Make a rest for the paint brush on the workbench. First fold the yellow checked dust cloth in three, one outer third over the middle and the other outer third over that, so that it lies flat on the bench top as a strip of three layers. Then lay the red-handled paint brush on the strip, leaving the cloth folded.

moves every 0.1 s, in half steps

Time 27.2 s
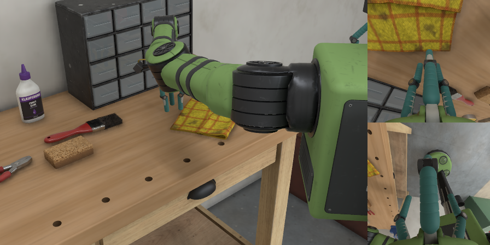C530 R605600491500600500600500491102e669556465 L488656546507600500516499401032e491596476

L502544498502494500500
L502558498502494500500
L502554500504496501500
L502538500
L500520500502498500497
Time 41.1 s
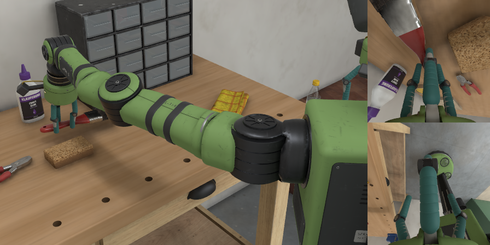C530 R605625491500600500600500491102e669580465 L415656519486598515559521422039e467605457

L567480512500488500500
L597472514500482498500
L623466518500480498500e475498462
L639464521500476498500e488494479
L644468522500476498500e497492497
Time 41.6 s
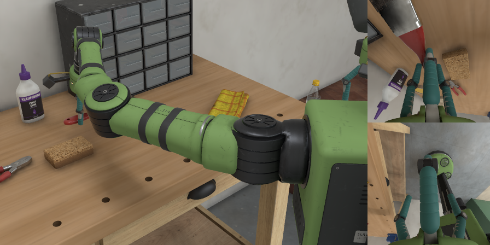C530 R605625491500600500600500491102e669580465 L430651522484598514566522428039e462606448

L648476523500474498500
L648486525500474498500
L648494525500474498500
L650502528498474498500
L650506526498474498500
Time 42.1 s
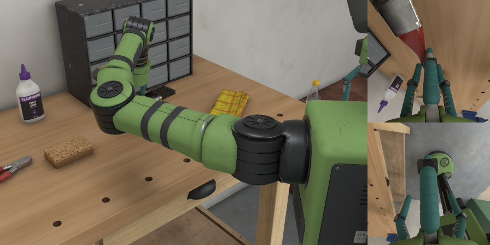C530 R605625491500600500600500491102e669580465 L462647527481598511578522442039e465607453

L650510526498474498500
L648510525500474500500
L648510525500474500500e557504567
L648510525500474500500
L648510525500474498500
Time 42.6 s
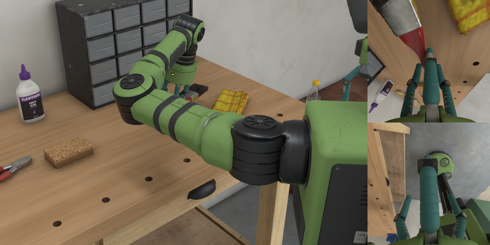C530 R605625491500600500600500491102e669580465 L491650532480598507588521457039e475608465

L650510526500474498500
L646516525500474498500e584496565
L634528522500476500500e582494556
L613542518502480500500
L575554512
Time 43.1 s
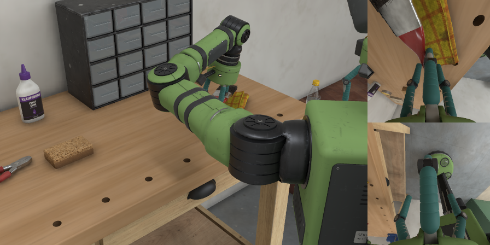C530 R605625491500600500600500491102e669580465 L519654536479598503594521472039e491608477

L540554506
L514540503
hold
hold
hold
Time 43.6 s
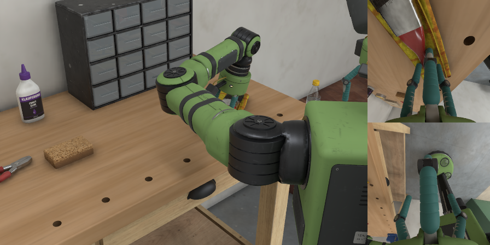C530 R605625491500600500600500491102e669580465 L524661537479598504594521475039e494612479

hold
L500502500498500500510
L500502500498500500505
L500500500500500500517
hold
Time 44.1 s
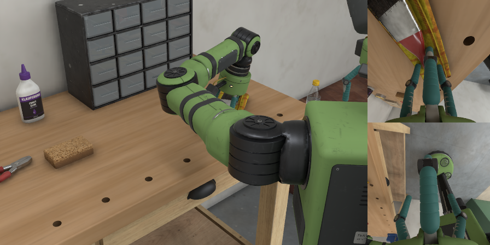C530 R605625491500600500600500491102e669580465 L524661537479598503594521475050e494612479

L500496500
L500476500
L500448500
L501414494e498450502
Re500498500 L501390484e493422496
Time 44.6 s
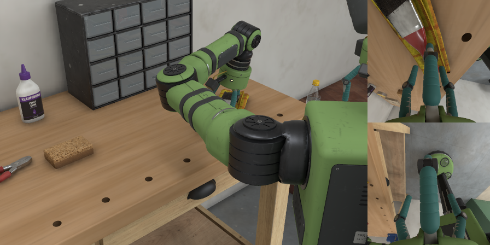C530 R605625491500600500600500491102e669580465 L524655537479598504594521475059e494609479

L501382465e481406486
L501384449e474396476
L500400443e473408472
L501418447e478422471
L500446461e484450478
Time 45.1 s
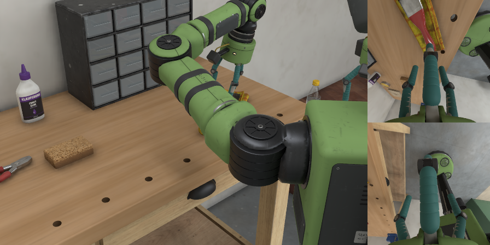C530 R605625491500600500600500491102e669580465 L524633528479598505594521475059e490591475

hold
hold
L500498498
hold
hold
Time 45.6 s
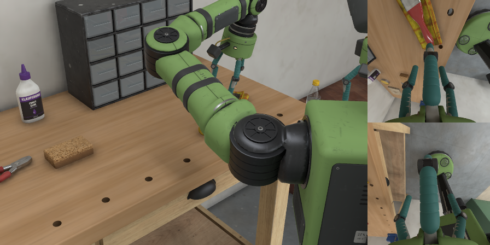C530 R605625491500600500600500491102e669580465 L524630526479598504594521475058e489587474

hold
hold
hold
hold
hold
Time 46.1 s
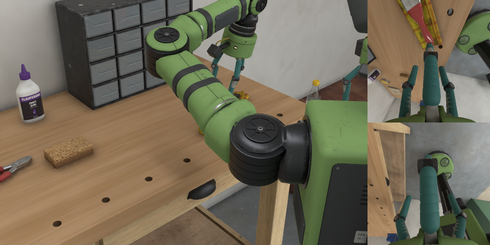C530 R605625491500600500600500491102e669580465 L524630526479598504594521475058e489587474

hold
hold
hold
hold
hold
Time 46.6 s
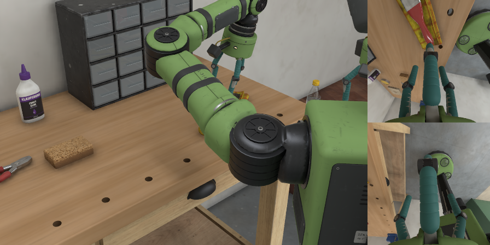C530 R605625491500600500600500491102e669580465 L524630526479598504594521475059e489587474

done
